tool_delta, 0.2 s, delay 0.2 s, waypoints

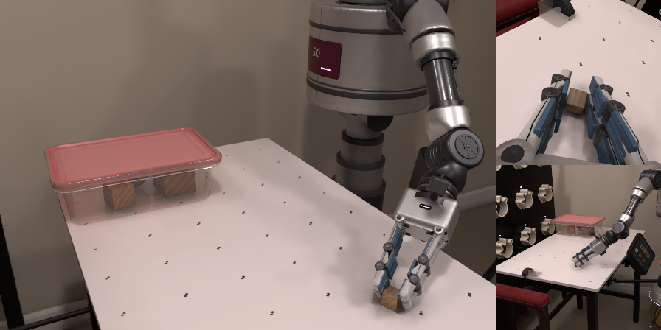R 223 465 618, -50 56 -66, -79 0 61, 28. Camera 1261, 0 40 92, 100 0 0

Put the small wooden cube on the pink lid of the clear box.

R500500500500500500486
